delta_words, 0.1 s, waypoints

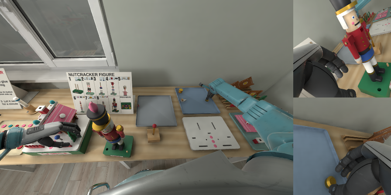R 496 581 522, 0 100 0, 79 0 62, 27, tips 15 26 124, 23 67 125, 6 68 125. L -312 420 143, 36 93 0, -66 26 -71, 36, tips 15 -22 124, 24 -72 125, 6 -72 126. Base. Head -16 48. Camera 623, 0 74 67, 100 0 0

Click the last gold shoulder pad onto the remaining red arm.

R left 1 down 26 near 1 tipaway 0 close 1t500500500 L right 0 tipaway 0t500500500i500500500 B500499500 E503498
